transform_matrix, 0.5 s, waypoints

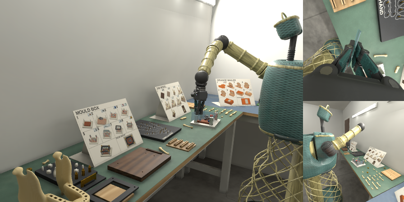R 564 244 1041, 0 0 -100, 73 -68 0, 3. Base. Camera 244 1921 1487, 36 -91 -22, -93 -37 4
matrix: 0.683 0.730 0.002 0.564 0.730 -0.683 0.005 0.244 0.005 -0.002 -1.000 1.041; gripper: 0.003
base: 0.000 0.000 0.000

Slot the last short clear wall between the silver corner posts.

matrix: 0.972 0.234 0.001 0.570 0.234 -0.972 0.000 0.075 0.001 0.000 -1.000 1.041; gripper: 0.000
